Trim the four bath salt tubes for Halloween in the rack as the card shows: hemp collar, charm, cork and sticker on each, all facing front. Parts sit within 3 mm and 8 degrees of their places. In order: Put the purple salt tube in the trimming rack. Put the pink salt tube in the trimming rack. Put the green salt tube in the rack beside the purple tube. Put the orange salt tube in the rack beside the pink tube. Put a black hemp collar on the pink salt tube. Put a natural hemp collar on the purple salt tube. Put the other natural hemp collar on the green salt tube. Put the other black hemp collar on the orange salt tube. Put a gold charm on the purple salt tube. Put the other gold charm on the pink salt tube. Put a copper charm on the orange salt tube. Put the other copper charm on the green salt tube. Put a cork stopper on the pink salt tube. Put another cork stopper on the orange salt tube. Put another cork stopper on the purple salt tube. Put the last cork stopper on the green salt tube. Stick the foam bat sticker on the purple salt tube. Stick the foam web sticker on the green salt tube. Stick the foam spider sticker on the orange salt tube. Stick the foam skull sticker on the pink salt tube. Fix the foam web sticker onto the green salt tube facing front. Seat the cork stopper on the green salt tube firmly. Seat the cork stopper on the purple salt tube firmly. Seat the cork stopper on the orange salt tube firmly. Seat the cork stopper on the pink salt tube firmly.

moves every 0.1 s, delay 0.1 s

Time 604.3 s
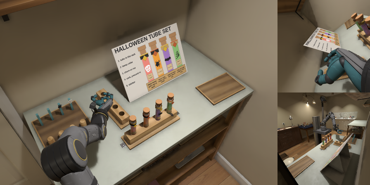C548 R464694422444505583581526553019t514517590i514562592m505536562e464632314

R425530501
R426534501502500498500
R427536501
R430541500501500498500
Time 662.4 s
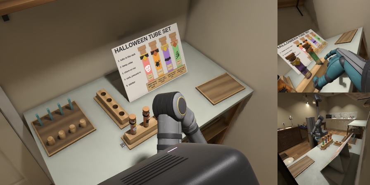C548 R550719402420524554557507582043t513502599i512579602m505536563e531643362

R478511516t500498500i500501500
R484508512
Rt499499500
hold
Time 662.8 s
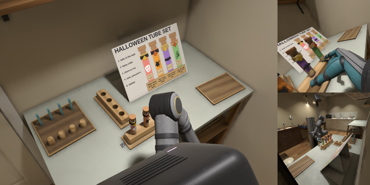C548 R543722407420524554557507582053t513494604i513584605m505536563e528644363

hold
hold
R499500501
R499500502
R498500502
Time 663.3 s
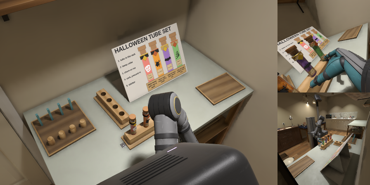C548 R542723408420524554557507582055t512493604i513585605m505536563e528644363

R498500502500499500500
hold
R499501501
hold
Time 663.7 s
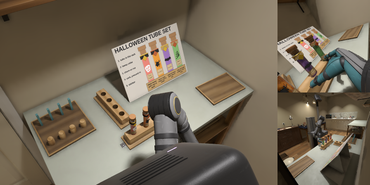C548 R541723409419524554557507582055t512493604i513585605m505536563e528644363

hold
hold
R500501500
hold
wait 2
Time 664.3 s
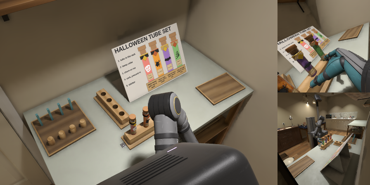C548 R541724409419524554557507582055t512493604i513585605m505536563e528644363

hold
R499501501
R499503501
R499505501
R500505500
R500505500
